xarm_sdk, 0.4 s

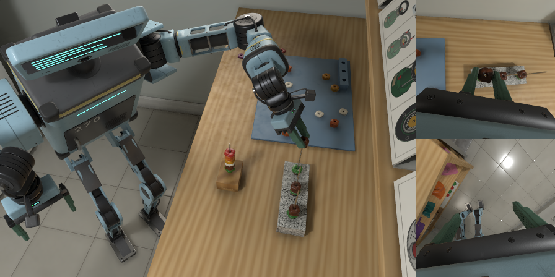R 431 -291 243, 0 0 -100, 0 -100 0, 110. L 634 390 202, 52 23 -82, 41 -91 0, 31. Base. Camera 1048 -246 1055, -53 38 -76, 62 78 -4
right.set_servo_cartesian([431.4, -290.9, 242.7, 180.0, -0.1, 0.0])
right.set_gripper_position(850)
left.set_servo_cartesian([634.3, 389.9, 202.1, -179.9, -35.0, 23.9])
left.set_gripper_position(238)
base.move(0.0, 0.0, 0.0)

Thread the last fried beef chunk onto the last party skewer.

right.set_servo_cartesian([431.4, -290.9, 242.6, 180.0, -0.1, 0.0])
left.set_servo_cartesian([632.1, 390.8, 165.8, -179.9, -34.9, 23.9])
left.set_gripper_position(168)
base.move(0.0, 0.1, 0.0)
